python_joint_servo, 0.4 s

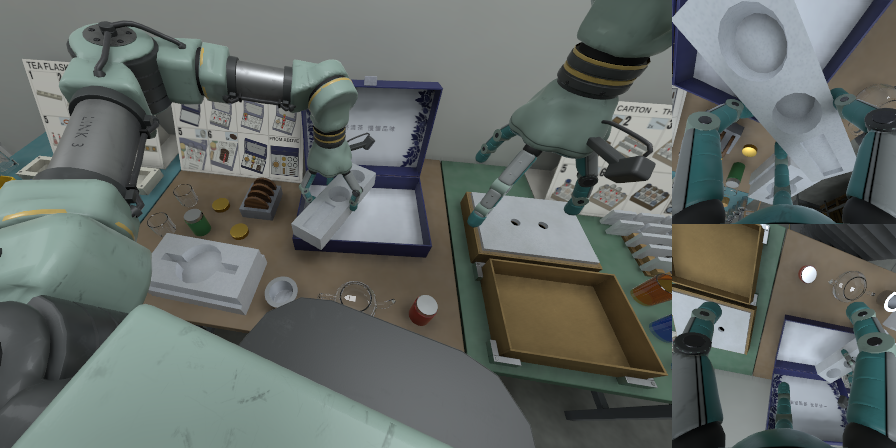R joints 108 29 -83 106 -115 125 125, 441 -105 331, 0 0 -100, 0 100 0, 142, tips 0 -82 147, 71 41 147, -71 41 147. L joints 101 40 -107 105 -113 94 -67, 489 200 157, 0 0 -100, -21 -98 0, 78, tips 0 62 146, 32 -23 146, -32 -23 146. Torso joints 379. Base. Head 22 52. Camera 96 28 606, 56 23 -80, 37 -93 0
right.servo_j([1.879, 0.504, -1.444, 1.843, -2.004, 2.189, 2.189])
right.gripper.move(0.142)
right.move_thumb(0.000, -0.082, 0.147)
right.move_index(0.071, 0.041, 0.147)
right.move_middle(-0.071, 0.041, 0.147)
left.servo_j([1.757, 0.695, -1.868, 1.831, -1.970, 1.637, -1.165])
left.gripper.move(0.078)
left.move_thumb(0.000, 0.062, 0.146)
left.move_index(0.032, -0.023, 0.146)
left.move_middle(-0.032, -0.023, 0.146)
torso.move(0.379)
base.move(0.000, 0.000, 0.000)
head.move(0.380, 0.915)

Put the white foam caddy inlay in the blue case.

left.servo_j([1.710, 0.565, -1.825, 1.650, -1.974, 1.663, -0.907])
left.gripper.move(0.063)
left.move_thumb(0.000, 0.040, 0.145)
left.move_index(0.031, -0.008, 0.144)
left.move_middle(-0.031, -0.008, 0.144)
head.move(0.382, 0.914)
